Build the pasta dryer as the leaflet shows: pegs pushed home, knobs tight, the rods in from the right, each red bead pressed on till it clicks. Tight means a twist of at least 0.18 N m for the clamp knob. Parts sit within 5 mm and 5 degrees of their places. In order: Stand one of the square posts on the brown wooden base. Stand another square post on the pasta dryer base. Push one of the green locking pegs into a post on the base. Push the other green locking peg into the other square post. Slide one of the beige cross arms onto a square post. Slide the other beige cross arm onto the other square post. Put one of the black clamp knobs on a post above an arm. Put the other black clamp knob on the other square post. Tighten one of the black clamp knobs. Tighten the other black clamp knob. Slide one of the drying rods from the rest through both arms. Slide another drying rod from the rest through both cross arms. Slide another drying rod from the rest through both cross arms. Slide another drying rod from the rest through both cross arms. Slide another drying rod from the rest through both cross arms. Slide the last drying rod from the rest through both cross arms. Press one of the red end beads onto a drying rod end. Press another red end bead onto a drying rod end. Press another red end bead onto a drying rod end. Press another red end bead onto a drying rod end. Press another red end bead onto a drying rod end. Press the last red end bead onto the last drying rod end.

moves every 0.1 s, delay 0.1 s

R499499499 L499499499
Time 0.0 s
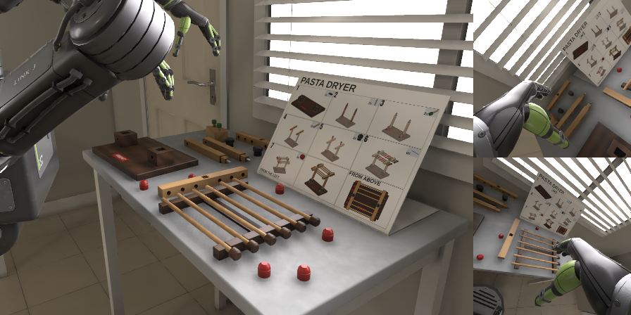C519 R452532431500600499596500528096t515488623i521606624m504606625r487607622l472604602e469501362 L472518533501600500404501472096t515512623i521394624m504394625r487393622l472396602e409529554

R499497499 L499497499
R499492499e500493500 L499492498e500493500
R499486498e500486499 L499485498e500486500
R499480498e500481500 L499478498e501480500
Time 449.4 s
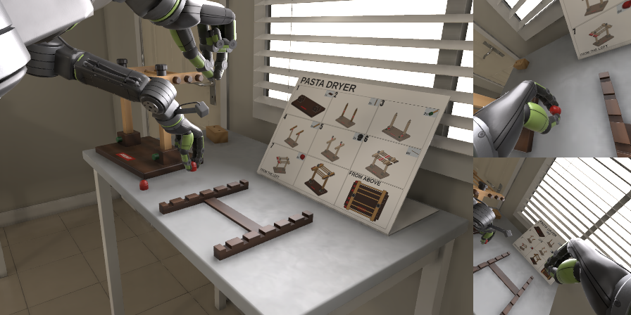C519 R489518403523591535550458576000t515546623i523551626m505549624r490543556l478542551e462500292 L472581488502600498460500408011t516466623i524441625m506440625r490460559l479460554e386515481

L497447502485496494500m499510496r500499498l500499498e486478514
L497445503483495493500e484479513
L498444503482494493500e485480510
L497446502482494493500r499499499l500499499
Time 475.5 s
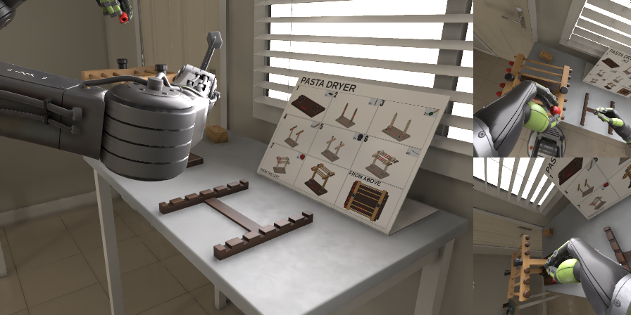C519 R467536473433500575564551558000t515546623i523551626m505549624r490543556l478542551e477526346 L427494513537570439472446420013t515467624i524439625m506439625r490457556l478458551e340492519

B506506500
L499499499 B516515500
B527525500
B536533500
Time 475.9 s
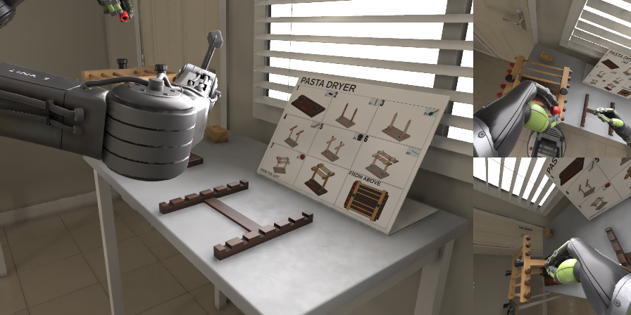C519 R468536477433499575564550558000t515546623i523551626m505549624r490543556l478542551e479527355 L428493516537571440472447420013t515467624i524439625m506439625r490457556l478458551e341492527

B541538500
B542539500
B539537500
B533531500
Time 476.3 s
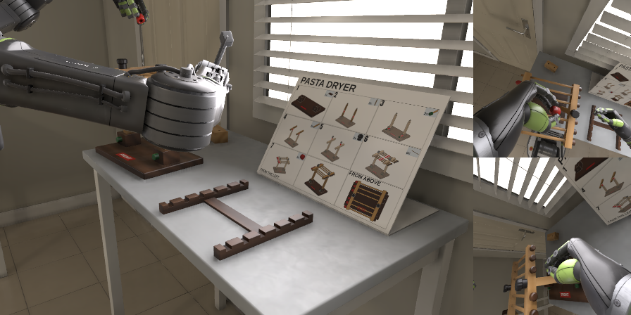C519 R474537504433500575564551557000t515546623i523551626m505549624r490543556l478542551e484526378 L434495544537570439472446421013t515467624i524439625m506439625r490457556l478458551e346492551

B524522500
B513512500
hold
hold
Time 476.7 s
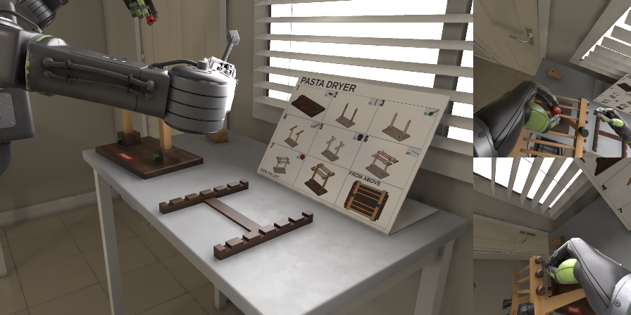C519 R476537515433500574564551558000t515546623i523551626m505549624r490543556l478542551e485526386 L436494555537570439472446421013t515467624i524439625m506439625r490457556l478458551e347491560

hold
Lt501484494i498510496r500499500
hold
hold
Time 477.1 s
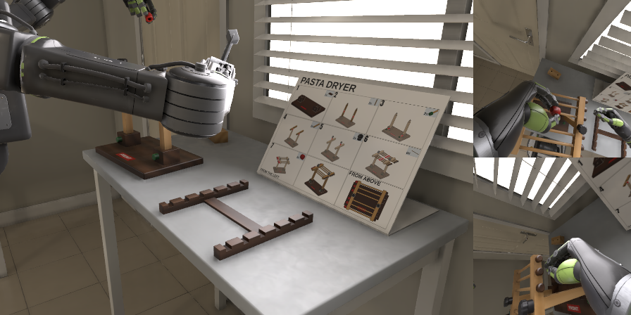C519 R475536513433500575564550558000t515546623i523551626m505549624r490543556l478542551e485526387 L435494553537571440472447420012t515467624i524439625m506439625r490457556l478458551e348492560

hold
hold
hold
hold
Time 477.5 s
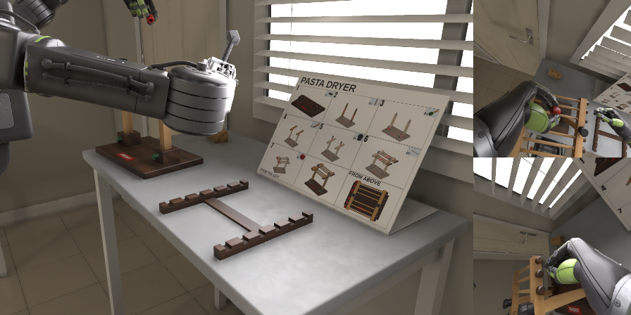C519 R475536514433500575564551558000t515546623i523551626m505549624r490543556l478542551e485526387 L435494554537570439472446420012t515467623i524439624m506439625r490457556l478458551e347492560

R503495502504500497500 L497506505497499499500
R507491507509499494500 L493514513493497497500
R508490511513499490500 L487523523489496495500
R508493513516499485500 L484529528486495493500
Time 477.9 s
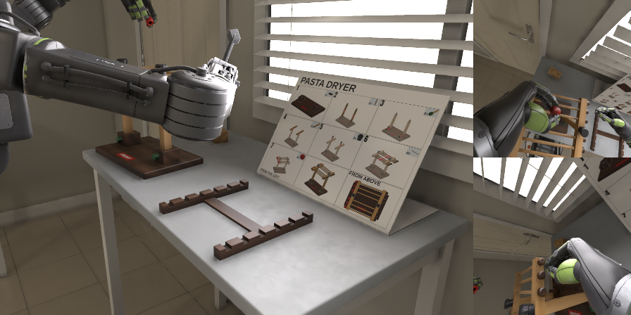C519 R478534516433497574567541562000t515546623i523551626m505549624r490543556l478542551e484532390 L434498557541565436472442424012t515467623i524439624m506439625r490457556l478458551e342497561

R505499512517500482500 L482533532484493492500
R502506510515501482500 L481536533483493492500
R500508506510502485500 L481536532483494492500
R499507502506502490500 L482536531483493492500
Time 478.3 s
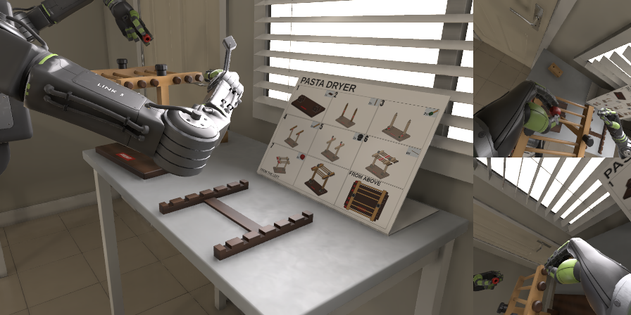C519 R480534522432498573573508568000t515546623i523551626m505549624r490543556l478542551e477548396 L427513572553542427471428437012t515467623i524439624m506439625r490457556l478458551e329508561

R499504499504501495500 L483536531482493493500
L483536531482493493500
R500499499 L484534529484493492500
L487531524486494493500
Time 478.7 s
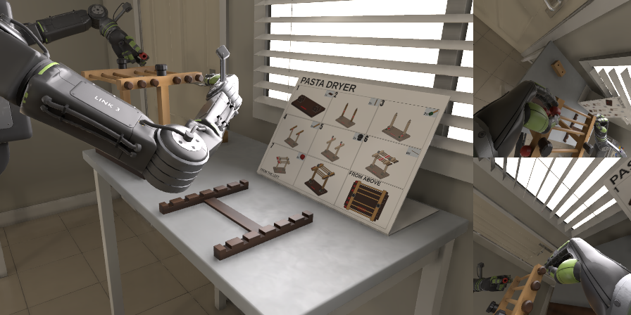C519 R480536522433499574574500567000t515546623i523551626m505549624r490543556l478542551e475552397 L420528586564515425468416456012t515467623i524439624m506439625r490457556l478458551e324515560

L497521509490496496500e503508500
L506510495495498498500e501501500
L507501492e501500500
hold
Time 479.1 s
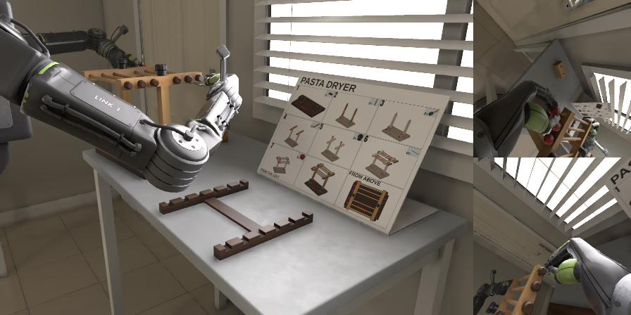C519 R480536522433499574574500567000t515546623i523551626m505549624r490543556l478542551e475552397 L420536590569501427464414465012t515467623i524439624m506439625r490457556l478458551e324517559

hold
hold
hold
hold
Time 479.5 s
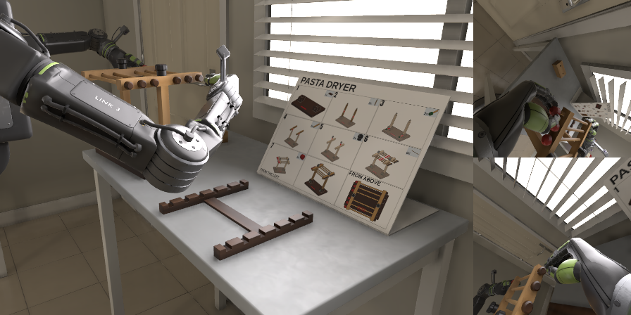C519 R480536522433499574574500567000t515546623i523551626m505549624r490543556l478542551e475552397 L420535590569502427465414464012t515467623i524439624m506439625r490457556l478458551e324517559

hold
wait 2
L500498497
hold
hold
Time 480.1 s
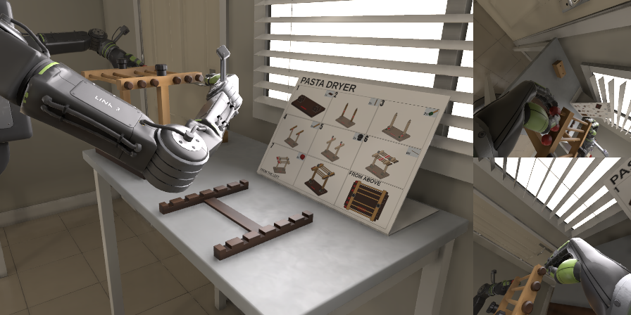C519 R480536522433499574574500567000t515546623i523551626m505549624r490543556l478542551e475552397 L420535589569502427465414464012t515467623i524439624m506439625r490457556l478458551e324517559

hold
R496498503 L503498495
R493497507 L506498493
R494497506 L507498492
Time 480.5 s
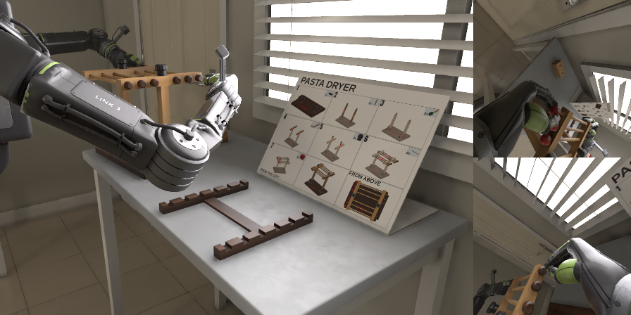C519 R478536524433499574574500567000t515546623i523551626m505549624r490543556l478542551e476551398 L421535588569502427465414464012t515467623i524439624m506439625r490457556l478458551e324517559

L506498493
L505498493
L504499493
L503499494
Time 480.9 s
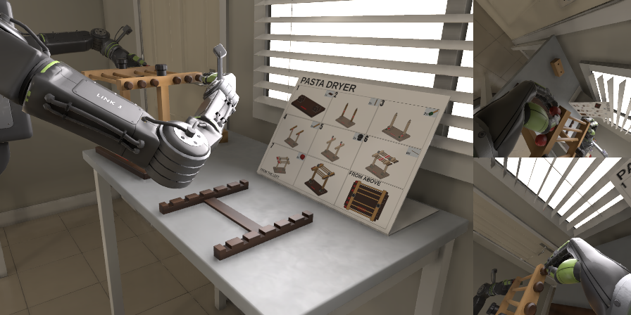C519 R478536525433499574574500567000t515546623i523551626m505549624r490543556l478542551e476551399 L424535586569502427465414464012t515467623i524439624m506439625r490457556l478458551e324517559

L503498495
L502498496
hold
L500499498
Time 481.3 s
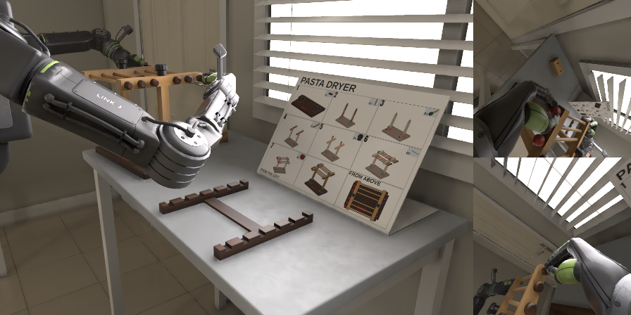C519 R478536525433499574574500567000t515546623i523551626m505549624r490543556l478542551e476551399 L425535585569502427465414464012t515467623i524439624m506439625r490457556l478458551e324517559

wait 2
R499499499
R498499500 L500499499
R497499501
R497499501
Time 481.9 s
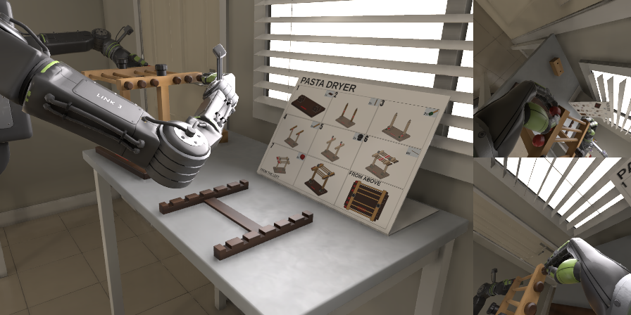C519 R477536525433499574574501567000t515546623i523551626m505549624r490543556l478542551e476551399 L425535585569502427465414464012t515467623i524439624m506439625r490457556l478458551e324518560

R497499501
R497500502
R497500501 L501499497
hold
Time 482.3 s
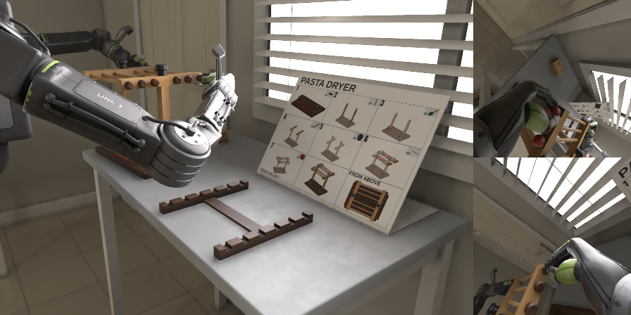C519 R477536526433499574574500567000t515547623i523551626m505549624r490543556l478542551e476551400 L425535585569502428465414464012t515467623i524440624m506440624r490457556l478458551e324518560

hold
hold
L500499498
L498499499
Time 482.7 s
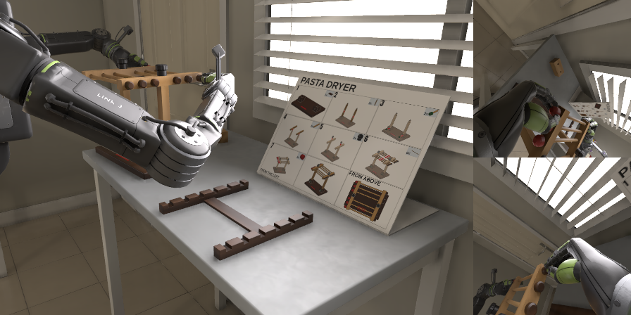C519 R477536526433499574574500567000t515547623i523551626m505549624r490543556l478542551e476551400 L425535585569502427465414464012t515467623i524440624m506440624r490457556l478458551e324518560

L498500500
hold
hold
L500499497
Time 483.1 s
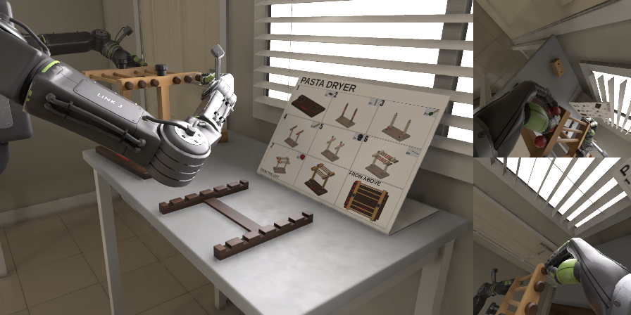C519 R476536526433499574574500567000t515546623i523551626m505548624r490543556l478542551e476551400 L424536586569502427465414464012t515467623i524440624m506439625r490457556l478458551e324518560

L501499496
L502499496
L502499496
L502499496
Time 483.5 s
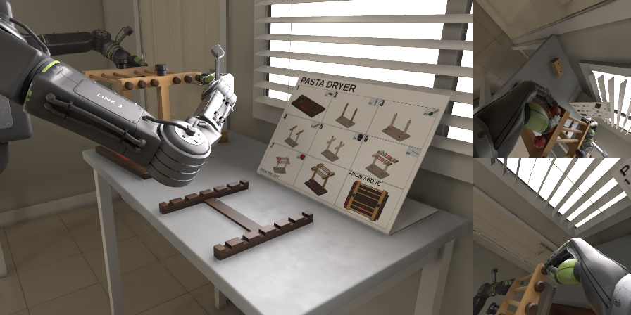C519 R476536526433499574574500567000t515546623i523551626m505548624r490543556l478542551e476551400 L425536585569502427465414464012t515467623i524440624m506439625r490457556l478458551e324518560

hold
hold
hold
L501498497
L502498496
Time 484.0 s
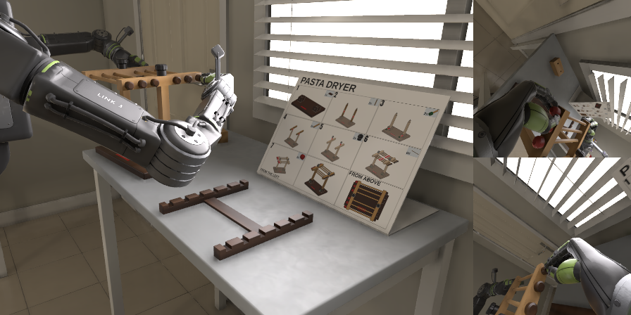C519 R476536526433499574574500567000t515546623i523551626m505548624r490543556l478542551e476551400 L425536584569502427465414464012t515467623i524440624m506439625r490457556l478458551e324518560

L502498495
L502498495
R499498499 L503499495
R498498500 L503499495
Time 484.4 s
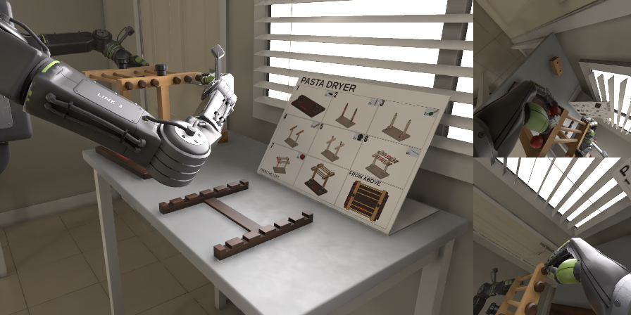C519 R477536526433499574574500567000t515547623i523551626m505549624r490543556l478542551e476551400 L426536583569502427465414464012t515467623i524440624m506439625r490457556l478458551e324518560

hold
hold
R497499500
hold
hold
L502498495
R497499501
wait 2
R498499498 L501498496
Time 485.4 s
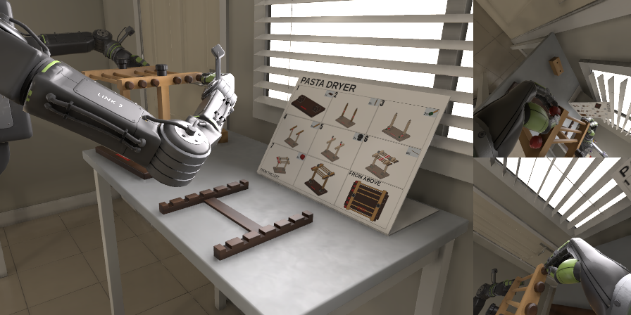C519 R477536526433499575575500567000t515547623i523551626m505549624r490543556l478542551e476551400 L427536583569502428465414464012t515467623i524440624m506439624r490457556l478458551e324518559

R500499495 L500498497
R505499491 L500498498
R509498488
R509498488m501493496
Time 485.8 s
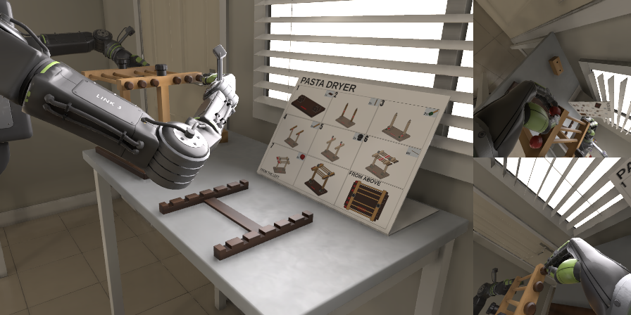C519 R479536524433499574574501567000t515546623i523551626m505548624r490543556l478542551e475552398 L427536583569502427465413464012t515467623i524440624m506439625r490457556l478458551e324518560

R506498490
R503499494
Rt501513494i498490496m499494497
Rt501512495r500499500
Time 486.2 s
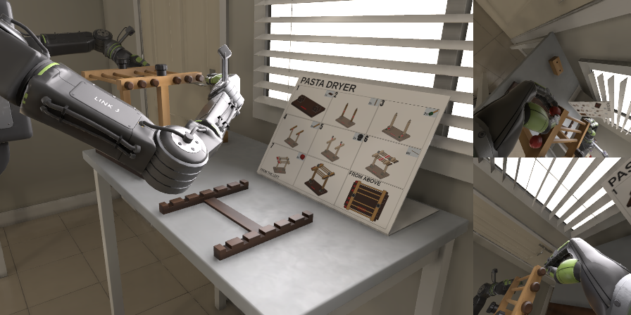C519 R481536521433499574574501567000t516546623i524552626m507548624r490543556l478542551e475552397 L427536583569502427465414464012t515467623i524440624m506439625r490457556l478458551e324518560

hold
Ri497491496
Rt500512495r500500501
hold
Rt500513494
Rt501514494i497490496 Lt503483494i498509497
Rr500500499
Rt501515493i496490496m498493496
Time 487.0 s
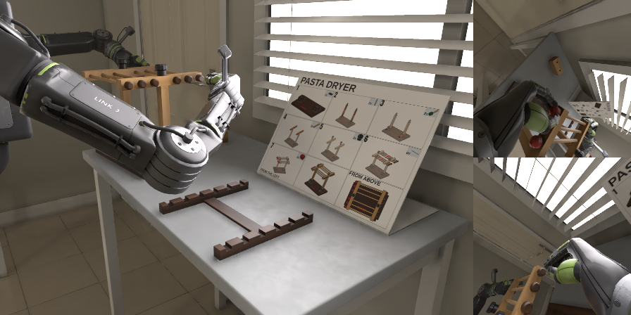C519 R481536521433499574574500567000t517546623i525551626m507548624r490543557l478542551e475552397 L427536583569502427465414464012t515467623i524439624m506439625r490457556l478458551e324518560

Rt500514494
Rt501515493m499493496
L499499499
L498499500
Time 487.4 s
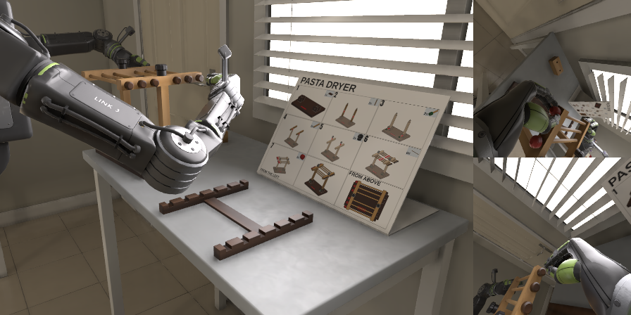C519 R481536521433499574574500567000t515547623i524551626m505548624r490543556l478542551e475552397 L427536583569502427465414464012t516467623i523439625m506440625r490457556l478458551e324518560

Ri497489495 L498499500
Rr500501499
L499498499t501483495i498510497
hold
Ri497489496
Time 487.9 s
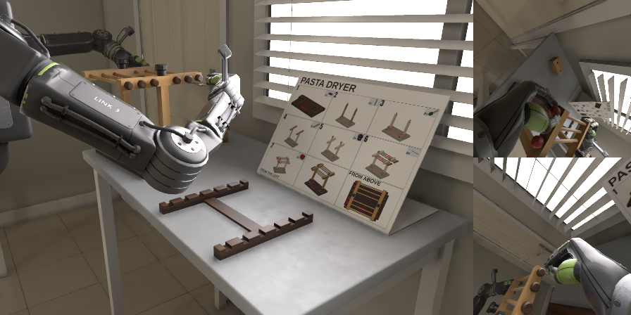C519 R481536521433499574574500567000t516547623i524551626m506548624r490543556l478542551e475552397 L426536584569502427465414464013t516467624i523439625m506440625r490457556l478458551e324518560

hold
hold
L501499497
hold
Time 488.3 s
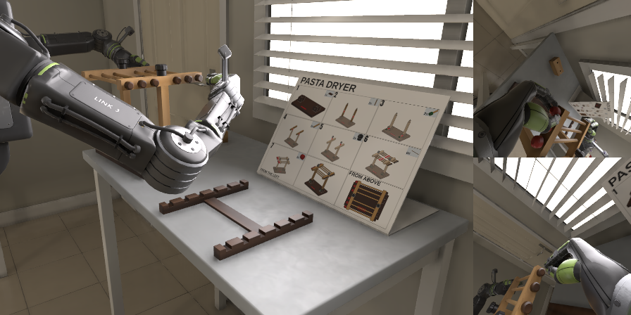C519 R481536521433499574574500567000t516547623i524551626m506548624r490543556l478542551e475552397 L426536584569502427465414464013t515467624i523439625m506440625r490457556l478458551e324518560

hold
hold
R506499491t501511495i498492496m500496497r500499501 Lt500491497i499505498m500504498
R513499483t500497499i500503499m501507500r500498503l500499501 L499498499t500499500i500501500m500501500
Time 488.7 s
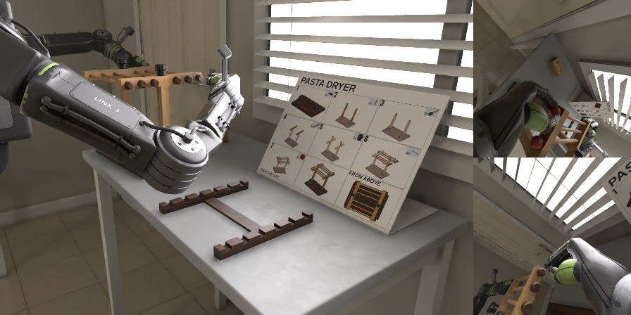C519 R481536521433499574574500567000t516547623i524551626m506548624r490543556l478542551e475553396 L426536583569502427465414464013t515467624i523439625m506440625r490457556l478458551e324518560

R521499474t499481502i501514500m501518502r500499505l500499504 Lt500502500i500498500m500498500
R525499470t499478502i501519501m501522502r500499505l501498505 L499498499t500504500i500496500m500496500
R521499473t499480502i499515500m500516501l500499503e500500486 L495498503t500507500i500492500m500492500r500501502l500501501
R514500481500500500500r500500502l500500502 L489498510t500507500i500492500m500492500r500500504l501503503
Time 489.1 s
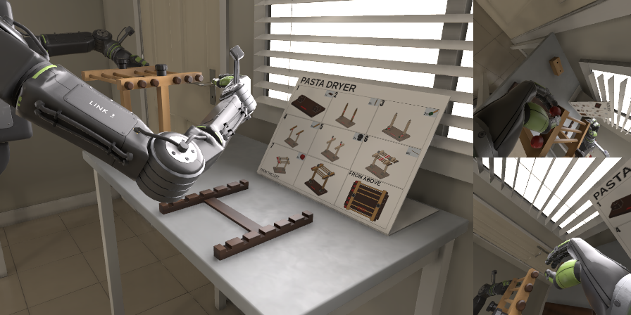C519 R490536511433499575575500567023t515529624i525567626m507567626r490541561l478540556e474554389 L426536584569502427465414464020t515471624i523436625m506436625r490457556l478458551e324518560

R507499490i499502499r500500502l500500502 L481498518t500504500i500496500m501495500r500501504l500501504
L476499524m501499500r500503504l500501503
Rr500500502l500500502 L474499526r500503504l501501505
L475498524r500501505
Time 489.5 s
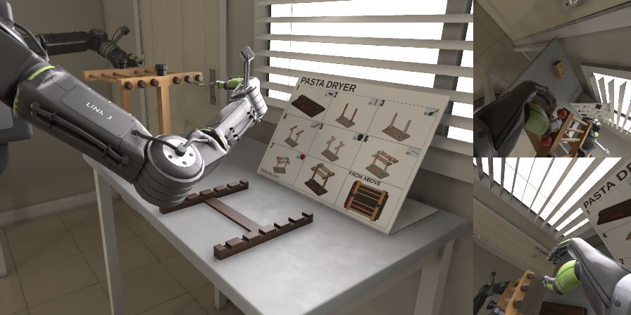C519 R493536507433499574574500567034t515522624i523571625m507571625r490541564l478540558e474553388 L417536593569502427465414464031t515476624i523430625m506430625r490459561l478460555e325518560

Rl501500501 L481498517l501500504
Rr500499501 L487498511r500500502
Rl501499501 L494498504500500500500r500500501
Rr500499501 L498498500
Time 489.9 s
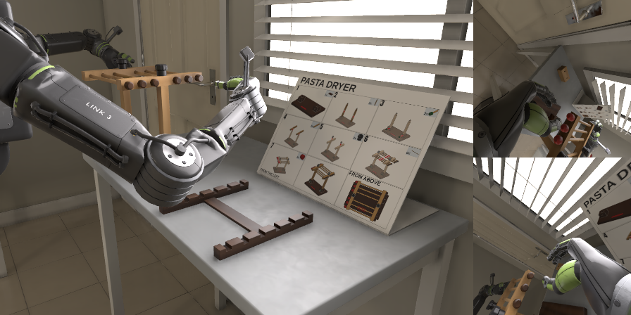C519 R493536507433499574574500567034t515522624i524571625m507571625r490541565l479540559e474553388 L410535601569502427465414464031t515476624i523430625m507430625r490460566l479461560e328518560

hold
hold
hold
hold
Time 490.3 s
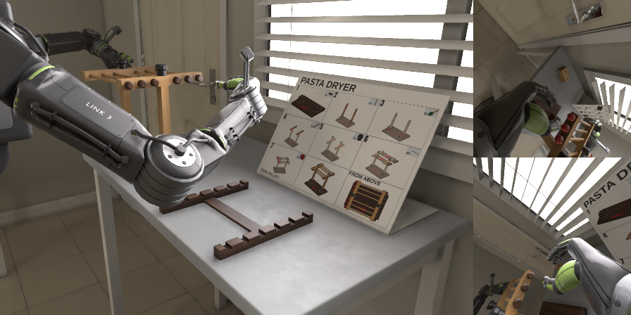C519 R493536507433499574574501567034t515522624i524571625m507571625r490540566l479539560e474553388 L410535601569502427465413465031t515476624i523430625m507430625r490460566l479461560e328518560

hold
hold
hold
hold
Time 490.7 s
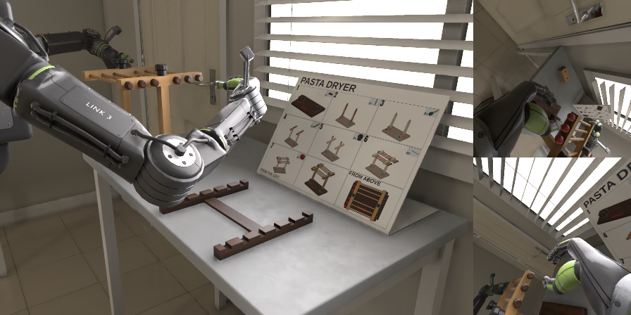C519 R493536507433499574574500567034t515522624i524571625m507571625r490540566l479539560e474553388 L410535601569502427465413465031t515476624i523430625m507430625r490460566l479461560e328518560

done
